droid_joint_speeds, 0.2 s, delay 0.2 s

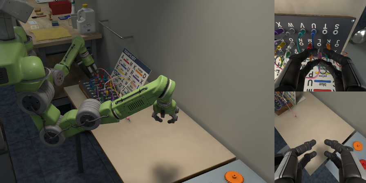R joints 30 19 90 14 91 -145 84, 585 -337 304, 34 40 -85, 76 -65 0, 21, tips 19 -18 147, 18 19 147, -18 18 147, -18 -19 147. L joints 41 19 46 53 59 -126 -81, 555 533 139, 36 -1 -93, -2 100 -1, 13, tips 18 14 147, 18 -15 147, -18 -10 147, -18 6 147. Torso joints 676. Base. Camera -28 -1268 1051, 39 78 -49, 89 -45 1

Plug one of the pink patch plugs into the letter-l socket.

[0.00, 0.00, 0.00, 0.00, 0.00, 0.00, 0.00, 0.84, 0.000, 0.000, 0.000, 0.000, 0.000, 0.000, 0.000, 0.000, 0.000, 0.000, 0.000, 0.000, -0.02, -0.03, -0.04, 0.03, -0.05, 0.07, -0.03, 0.90, 0.000, 0.000, 0.000, 0.000, 0.000, 0.000, 0.000, 0.000, 0.000, 0.000, 0.000, 0.000, 0.000, 0.000, 0.000, 0.00]
